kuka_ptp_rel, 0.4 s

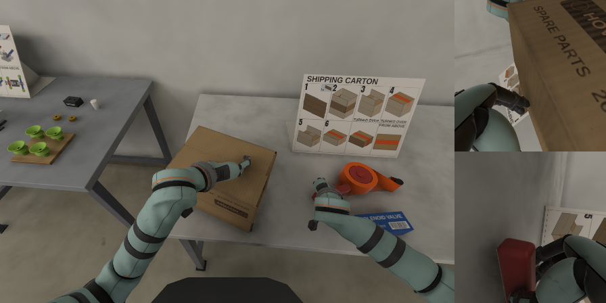R joints 11 46 -35 115 12 -92 50, 432 -343 35, 17 -69 -71, 97 24 0, 16, tips 14 23 104, 21 51 105, 4 52 105. L joints 19 7 -32 129 35 -83 -35, 432 -2 203, 82 1 -57, -5 100 -5, 81, tips 11 10 102, 18 -89 104, 4 -89 105. Torso joints 277. Base. Head 0 45. Camera 119 -1 621, 64 0 -77, 0 -100 0

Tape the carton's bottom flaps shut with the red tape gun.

R: PTP_REL {A1 0.07, A2 3.80, A3 8.19, A4 7.73, A5 10.69, A6 -6.03, A7 -4.19}
R: GRIP(1.0)
L: GRIP(80.2)
L: SET_thumb({thumb_x 0.1, thumb_y 0.0, thumb_z 0.0})
